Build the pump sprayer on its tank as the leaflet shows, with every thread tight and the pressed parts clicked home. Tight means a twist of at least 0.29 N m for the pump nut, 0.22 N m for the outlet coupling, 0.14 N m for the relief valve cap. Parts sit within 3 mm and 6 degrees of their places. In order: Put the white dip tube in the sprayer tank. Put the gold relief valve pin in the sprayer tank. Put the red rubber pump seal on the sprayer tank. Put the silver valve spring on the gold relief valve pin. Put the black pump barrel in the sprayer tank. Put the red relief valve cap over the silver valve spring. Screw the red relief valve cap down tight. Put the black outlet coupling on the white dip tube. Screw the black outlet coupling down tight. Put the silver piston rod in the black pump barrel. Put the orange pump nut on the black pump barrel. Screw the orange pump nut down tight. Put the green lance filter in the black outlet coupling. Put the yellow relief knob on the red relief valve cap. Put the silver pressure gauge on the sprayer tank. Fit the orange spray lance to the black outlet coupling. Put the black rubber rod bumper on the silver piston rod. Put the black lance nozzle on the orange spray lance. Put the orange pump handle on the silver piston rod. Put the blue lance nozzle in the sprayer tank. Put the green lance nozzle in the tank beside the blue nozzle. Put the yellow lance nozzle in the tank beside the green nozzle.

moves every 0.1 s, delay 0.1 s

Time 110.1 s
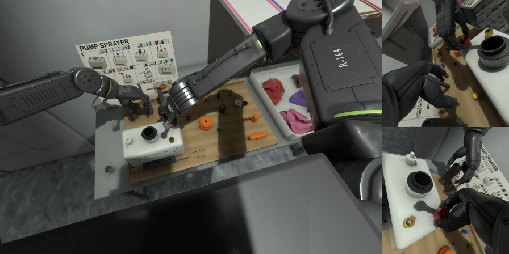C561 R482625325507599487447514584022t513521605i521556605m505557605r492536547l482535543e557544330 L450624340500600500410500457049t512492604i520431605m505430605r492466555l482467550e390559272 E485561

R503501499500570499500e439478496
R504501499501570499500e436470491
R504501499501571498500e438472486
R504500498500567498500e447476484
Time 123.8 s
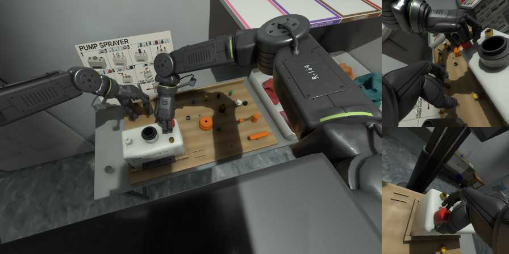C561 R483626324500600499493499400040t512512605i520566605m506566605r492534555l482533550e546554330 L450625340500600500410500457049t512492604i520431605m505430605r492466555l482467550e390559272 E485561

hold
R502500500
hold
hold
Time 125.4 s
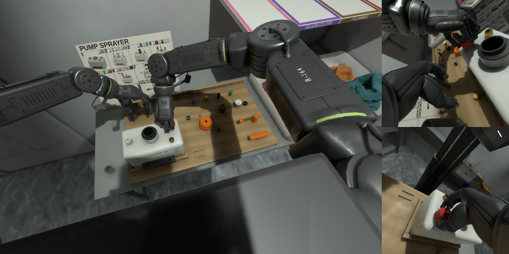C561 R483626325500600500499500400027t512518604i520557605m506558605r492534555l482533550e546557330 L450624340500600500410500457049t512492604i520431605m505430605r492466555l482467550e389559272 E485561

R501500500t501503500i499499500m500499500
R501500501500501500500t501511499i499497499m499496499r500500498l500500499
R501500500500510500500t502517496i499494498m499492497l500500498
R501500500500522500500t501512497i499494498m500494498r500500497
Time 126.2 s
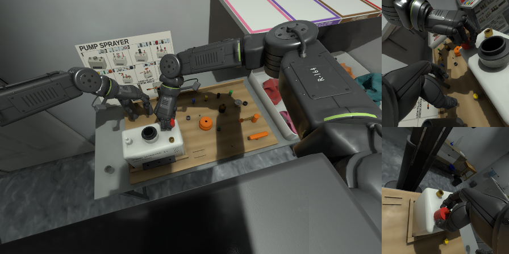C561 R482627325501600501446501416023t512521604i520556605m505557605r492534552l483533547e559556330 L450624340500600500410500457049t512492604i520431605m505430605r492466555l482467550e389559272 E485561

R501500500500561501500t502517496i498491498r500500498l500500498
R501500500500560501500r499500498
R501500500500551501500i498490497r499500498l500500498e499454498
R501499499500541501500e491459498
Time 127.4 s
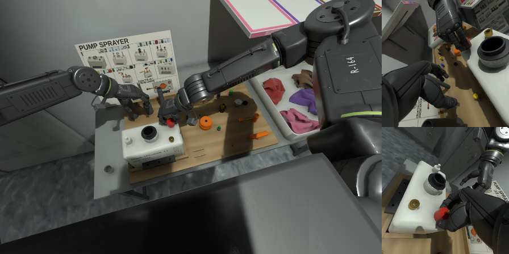C561 R482626325500600500402500517022t510521604i521556605m506557605r492534548l482534543e571547328 L450624340500600500410500457049t512492604i520431605m505430605r492466555l482467550e389559272 E485561

hold
hold
R501500500500508500500
R501500500500517500500
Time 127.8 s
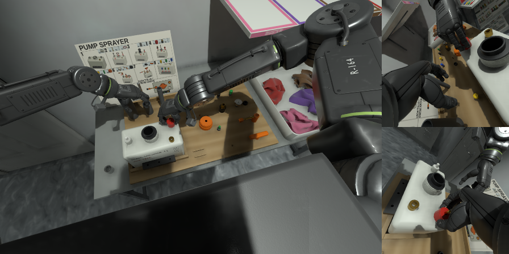C561 R482626325500600500402500520022t511521604i521556605m505557605r492535547l481535543e572548328 L450624340500600500410500457049t512492604i520431605m505430605r492466555l482467550e389559272 E485561

R501499500500524500500
R501499500500526500500
R501500500501526500500t507517495r500501500
R501500500501526500500e494514501
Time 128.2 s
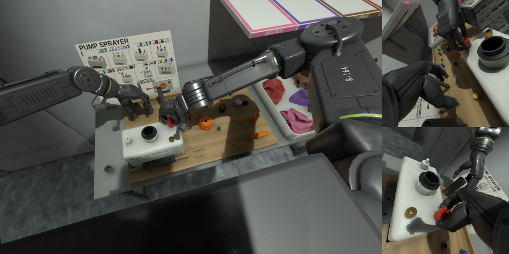C561 R482626325500600500414500551023t509521604i521555605m506557605r492535547l481535543e573556327 L450624340500600500410500457049t512492604i520431605m505430605r492466555l482467550e389559272 E485561

R502500500501526500500
R502500501500526500500
R502500500500526500500t509518495
R502500500500525500500
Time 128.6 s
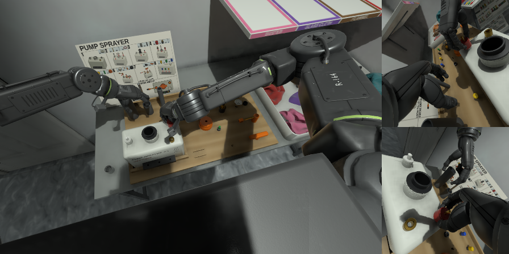C561 R482626325500600500434500575022t509521604i521555605m505556605r492536547l481535543e570561328 L450624340500600500410500457049t512492604i520431605m505430605r492466555l482467550e390559272 E485561

R501500499500520500500e484506502
R501500499500513500500t511518495i497491497
Re492496502
R502500500501503500500
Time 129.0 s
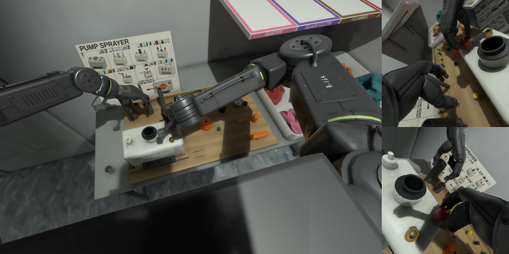C561 R482627325500600499445500584021t509521604i521555605m505556605r492536547l481535543e566563328 L450625340500600500410500457049t512492604i520431605m505430605r492466555l482467550e390559272 E485561

Rt513518495
hold
hold
R502500500500506500500e493495502
R502500500500511500500e487490504
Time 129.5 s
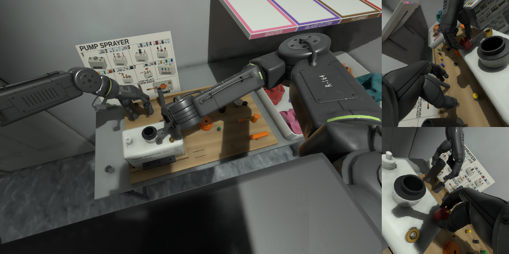C561 R482627325500600500447500585022t510521604i521555605m505556605r492536547l481535543e565562328 L450625340500600500410500457049t512492604i520431605m505430605r492466555l482467550e390559272 E485561

R502500500500515500500e481489504
R502500500500516500500e480488504
R502500500500514500500e481489503
R502500500500510500500
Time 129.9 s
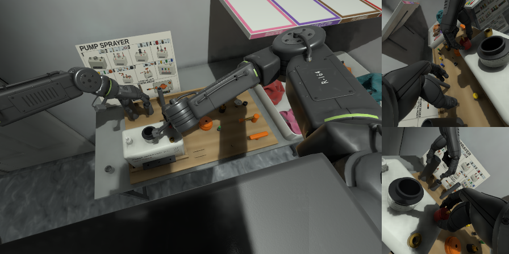C561 R483627325500600500460500592022t510521604i521555605m506556605r492536547l481535543e559557330 L450625340500600500410500457049t512492604i520431605m505430605r492466555l482467550e390560272 E485561

hold
Ri497489497m499493497
hold
hold
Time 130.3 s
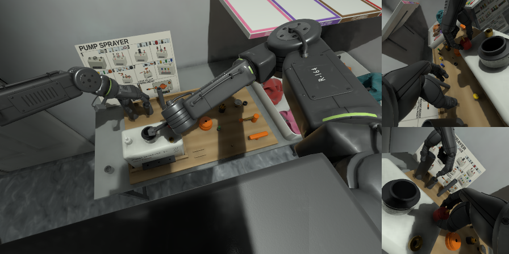C561 R483627325500600500466500594021t510521604i520556605m504555604r492536547l481535543e557557330 L450624340500600500410500457049t512492604i520431605m505430605r492466555l482467550e389559272 E485561

R500499499500506500500e488490501
R500499498500510500500e480481502
R500499499500512500500e480481502
R500499499500509499500e483485501
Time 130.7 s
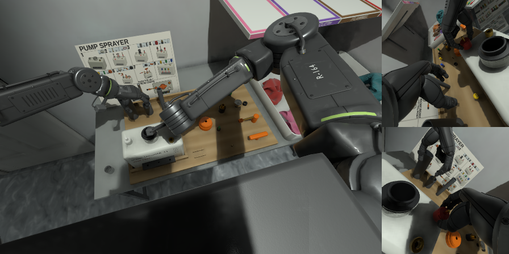C561 R482627325500600500473500596021t509521604i520556605m504555604r492536547l481535543e553552330 L450624340500600500410500457049t512492604i520431605m505430605r492466555l482467550e389559272 E485561

R501499500500506499500
hold
Rt513519494m500494499
hold
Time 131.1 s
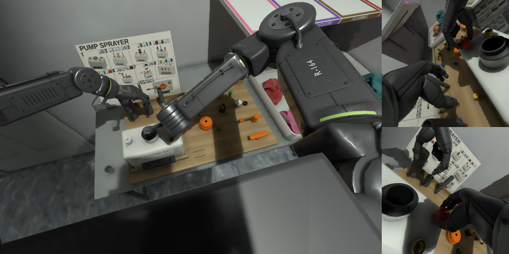C561 R483627325500600500477500597021t509521604i520556605m504554605r492536547l481535543e551550330 L450624340500600500410500457049t512492604i520431605m505430605r492466555l482467550e389559272 E485561

hold
R500499499t507510498i498494499m500498499e496495500 L488506496
R500498499t500499500i500499500m500500499e495492500 L475512493
R499489499500500500500i500501500m500501499e493479499 L460520490
R501480500500498500500t501498500i500502500m500502500e498469498 L453524488
R512480507500489500500t501499500i500502500m500502500e520468497 L449526486
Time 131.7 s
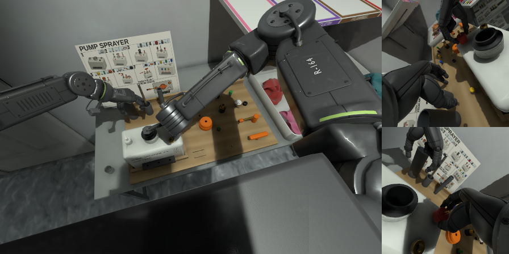C561 R482625325500600500477500597025t508519604i521557606m504555604r492536547l481535543e549544330 L440629338500600500410500457049t512492604i520431605m505430605r492466555l482467550e386563266 E485561

R527488517500480500500t501498500i500503500m500503500e546476495 L451525485
R544502527499472500500t502493500i500508500m500509501r500500503l501498502e575497490 L460521487
R555512534499468500500t503491500i500510500m501511501r500499503l500499502e593515482 L471516491
R561521538500467501500t503493500r500498506l500499504e596531472 L484509495
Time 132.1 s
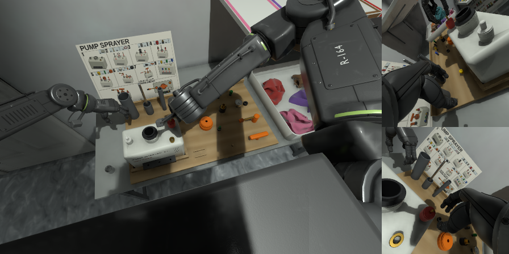C561 R492622332501600499454501589034t510515604i521563606m504561605r492536548l482534544e572540328 L425638333500600500410501457049t512492604i520431605m505430605r492466555l482467550e383566259 E485561

R562526541500468501500i499504500m501505500r500499503l500499502e584533466
R562531540500468500500t501499500r500500503l501498503e564525467
R560532538500470500500r500500502l501499503e540512476 Le501500502
R548526531501475501500e517500488 Le501499501
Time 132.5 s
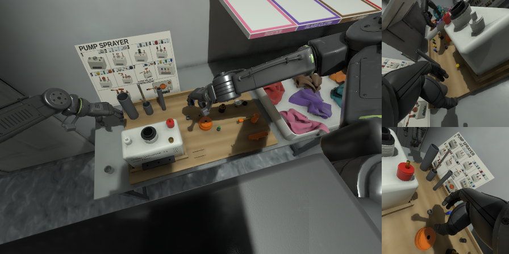C561 R515633347501600498420502560046t512510604i520568606m505568605r492534553l482532548e595549317 L421639332500600500410500457049t512492604i520431605m505430605r492466555l482467550e382567258 E485561

R535520524501481502500r500500502e498488501 Le501499502
R526516520502486501500l500500501e489488507
R523515519502488500500r500500501e499508501
R524517520502486499500e509529493
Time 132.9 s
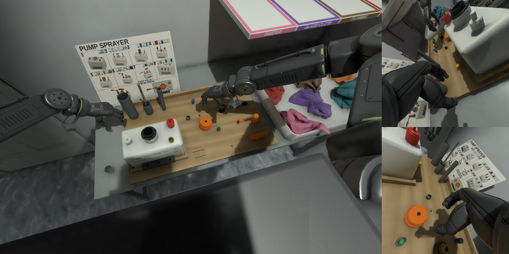C561 R525639355500600499410500545046t512510604i520568606m505568605r492534555l482532550e595547317 L421640332500600500410500457049t512492604i520431605m505430605r492466555l482467550e382567258 E485561

R532524522500480499500e513550487
R539530523500475500500e505553490 L501499499
R536532520500476502500e494547497
R524529515501480502500e487535501
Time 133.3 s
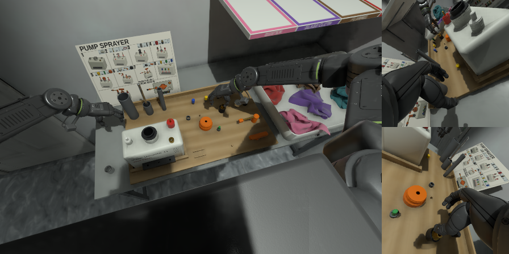C561 R537648363502600499403502522046t512510604i520568606m505568605r492534555l482532550e597564313 L421640332500600500410500457049t512492604i520431605m505430605r492466555l482467550e382567259 E485561

R511518508501488501500
R504508503501494500500
hold
hold
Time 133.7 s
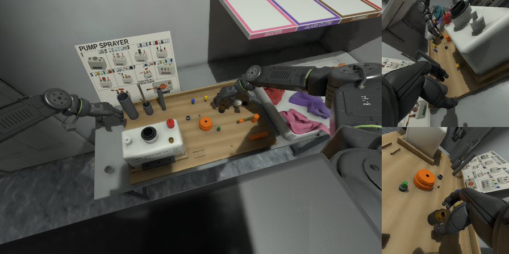C561 R541655366500600500400500508046t512510604i520568606m505568605r492534555l482532550e595569314 L421640332500600500410500457049t512492604i520431605m505430605r492466555l482467550e382567258 E485561

hold
hold
hold
R499499499
hold
